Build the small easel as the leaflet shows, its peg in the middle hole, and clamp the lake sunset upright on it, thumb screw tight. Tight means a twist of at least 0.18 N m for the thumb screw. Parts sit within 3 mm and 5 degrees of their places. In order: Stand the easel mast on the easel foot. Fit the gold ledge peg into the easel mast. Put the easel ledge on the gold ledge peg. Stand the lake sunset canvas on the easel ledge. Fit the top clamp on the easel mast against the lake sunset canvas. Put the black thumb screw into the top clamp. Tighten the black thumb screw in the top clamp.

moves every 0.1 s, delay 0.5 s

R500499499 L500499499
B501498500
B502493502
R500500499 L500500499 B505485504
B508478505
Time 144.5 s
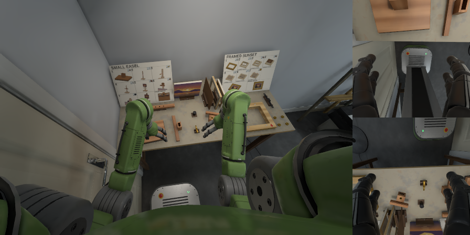C559 R555660326501600499401501488126t518426647i518574647m482574647r482426647e547625255 L468661317500600500599500512126t518574647i518426647m482426647r482574647e450623246 E493559

B510470507
B512464509
B515457510
B517452511
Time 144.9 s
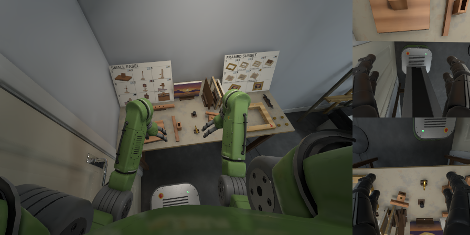C559 R556660327501600500401501488126t518426647i518574647m482574647r482426647e548624255 L468661317501600500599500512126t518574647i518426647m482426647r482574647e451623247 E493559

B518447513
B519444514
B520441514
B522438514
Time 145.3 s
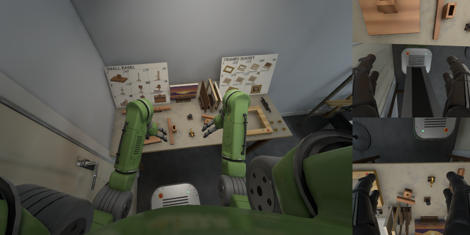C559 R556660326501600500401501487126t518426647i518574647m482574647r482426647e546625254 L468661317500600500599500512126t518574647i518426647m482426647r482574647e449623246 E493559

B523435515
B522435516
B522436516
B522437515
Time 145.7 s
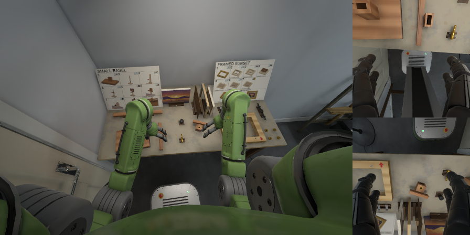C559 R555660326501600499401501487126t518426647i518574647m482574647r482426647e545625253 L468661317500600500599500512126t518574647i518426647m482426647r482574647e448623245 E493559

B521439514
B520442514
B519446513
B517450512
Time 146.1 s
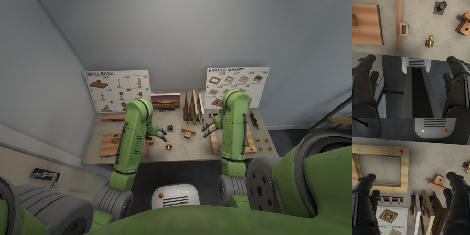C559 R555660326501600499401501487126t518426647i518574647m482574647r482426647e544625253 L468661316500600500599500512126t518574647i518426647m482426647r482574647e447623245 E493559

B515456511
B513461509
B511467508
B509474506
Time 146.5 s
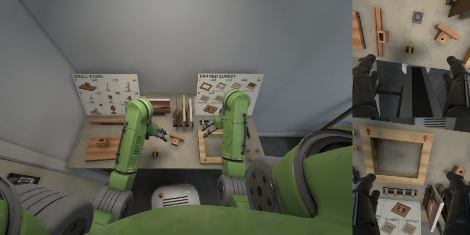C559 R555660326500600499401500487126t518426647i518574647m482574647r482426647e544625253 L467661317500600500599500512126t518574647i518426647m482426647r482574647e447623245 E493559

B507482505
B504489503
hold
hold
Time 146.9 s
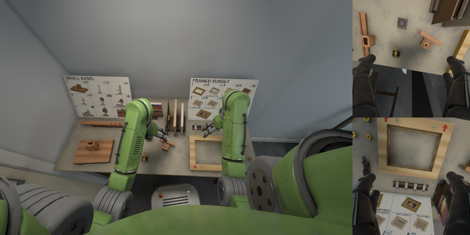C559 R555660326500600499401500487126t518426647i518574647m482574647r482426647e544624253 L467661316500600499599500512126t518574647i518426647m482426647r482574647e448623245 E493559

hold
hold
hold
hold
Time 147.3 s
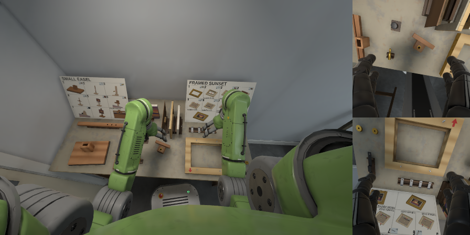C559 R554660326500600499401500487126t518426647i518574647m482574647r482426647e546624254 L467661316500600499599500512126t518574647i518426647m482426647r482574647e449623245 E493559

E504500
E522498
E553496
E587494
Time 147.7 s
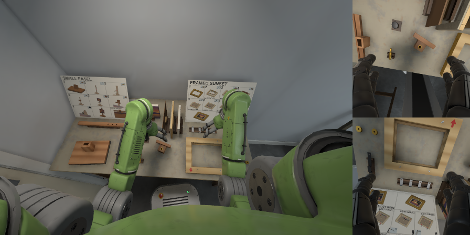C559 R555660326501600499401501487126t518426647i518574647m482574647r482426647e548625255 L468661317500600500599500512126t518574647i518426647m482426647r482574647e451623247 E493559

E615492
E629491
E627491
E609493
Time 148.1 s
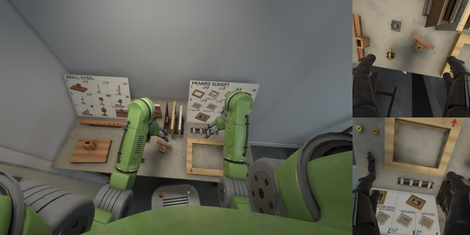C559 R559660324501600499400500492126t518426647i518574647m482574647r482426647e548625253 L471661318500600499600500508126t518574647i518426647m482426647r482574647e451623248 E495558

E577495
hold
hold
hold
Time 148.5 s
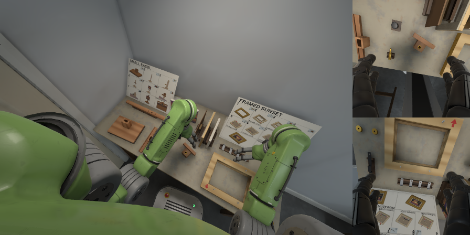C557 R594661286500600499407501538126t518426647i518574647m482574647r482426647e552625228 L513661321500600500592500462126t518574647i518426647m482426647r482574647e463624268 E522557

hold
hold
hold
hold
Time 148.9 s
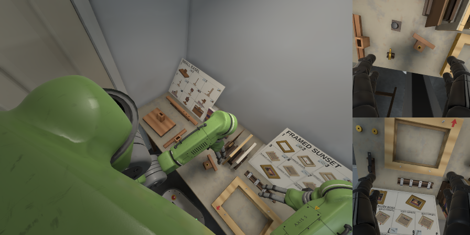C556 R606661253500600499424501566126t518426647i518574647m482574647r482426647e547626211 L540662311500600500575500434126t518574647i518426647m482426647r482574647e476624277 E541555

L498504509501493499500t500494500i500506500m500506500r500494500
L497510521501486498500t500489500i500511500m500511500r500489500e501507503
L494516535501479497500t500489500i500512500m500512500r500488500e503506506
L493519545501475497500t500491500i500511500m500511500r500489500
L493520553501475497500t500493500i500511500m500511500r500489500
L493520557501476498500t500495500i500511500m500511500r500489500
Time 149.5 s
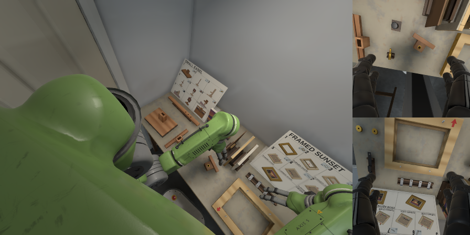C556 R606661252500600499425501566126t518426647i518574647m482574647r482426647e547626211 L541662311500600500575500434126t518574647i518426647m482426647r482574647e477624278 E542555

L491519559501477498500t500495500i500511500m500511500r500489500
L490516558501478498500t500494500i500511500m500511500r500489500
L488515558501478499500t500492500i500511500m500511500r500489500
L486514558501479500500t500491500i500512500m500512500r500489500
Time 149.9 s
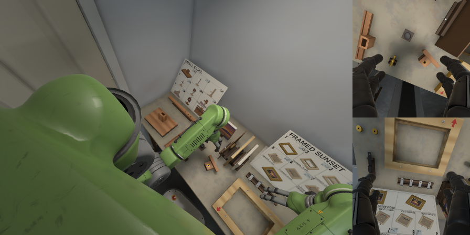C556 R606661252500600499425501566126t518426647i518574647m482574647r482426647e547625211 L540668327503600501592497460103t518560647i518441647m482441647r482559647e479627281 E542555

L486513557500479500500t500491500i500512500m500512500r500488500
L487512557500477500500t500491500i500505500m500505500r500495500
L486514557500476501500t500492500i500505500m500505500r500495500
L484516556500475501500t500490500r500497500
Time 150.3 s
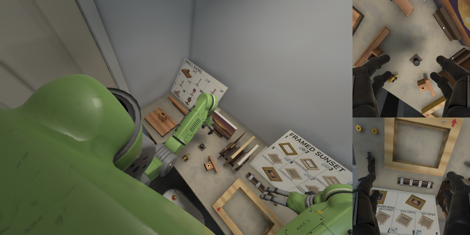C556 R606661251500600499425501566126t518426647i518574647m482574647r482426647e547625210 L536676352505600502600495493083t518553647i518454647m482454647r482546647e485631291 E542555

L485518550499474501500t500497499i500507499m500507499r500493499
L488519541499475502500t500489497i500519495m500519495r500480495
L491518526500482502500t500497500i500500499m500500499r500500499
L495516512501491501500i500495501m500495501r500505501
